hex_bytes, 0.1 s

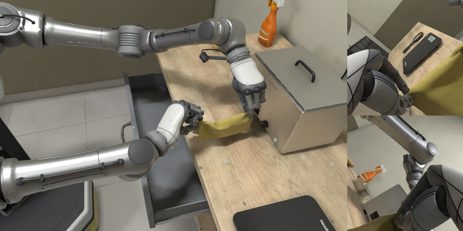R 70 503 469, 76 51 40, 15 -74 66, 0, tips 16 36 134, 19 49 134, 7 49 68, -11 47 60. L 214 510 500, 25 94 -25, -22 31 92, 0, tips 18 -44 132, 18 -59 133, 7 -48 68, -11 -46 60. Camera 1494, 0 72 69, 100 0 0

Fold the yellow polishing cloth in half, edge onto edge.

82681881080B7E374CFFF8008008008008008008008008008008008007F984A8048807FB7E9FFF800800800800800800800800800800800800
